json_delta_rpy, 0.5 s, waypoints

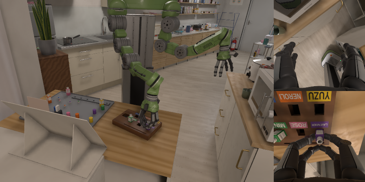R 669 -90 64, 13 -14 -98, 70 71 0, 16, tips 18 -15 146, 18 17 146, -18 6 144, -18 -5 144. L 391 510 253, 15 15 -98, 46 -89 -6, 126, tips 18 74 147, 18 -74 147, -18 -74 147, -18 74 147. Base. Camera 1476 -318 672, -88 18 -43, 18 98 4

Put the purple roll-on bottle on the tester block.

{"right": {"position": {"x": -0.3, "y": 0.1, "z": -1.9}, "rotation": {"roll": 0.1, "pitch": -0.1, "yaw": 0.0}, "grip": 0.20, "thumb": {"thumb_x": 0.0, "thumb_y": -5.6, "thumb_z": 0.2}, "index": {"index_x": 0.0, "index_y": 5.5, "index_z": 0.3}, "middle": {"middle_x": 0.0, "middle_y": 6.9, "middle_z": 0.9}, "ring": {"ring_x": 0.0, "ring_y": -7.0, "ring_z": 1.1}}, "left": {"position": {"x": -0.3, "y": 0.0, "z": 0.1}}, "base": {"forward": -0.1, "left": 0.0, "turn_left": 0.0}}
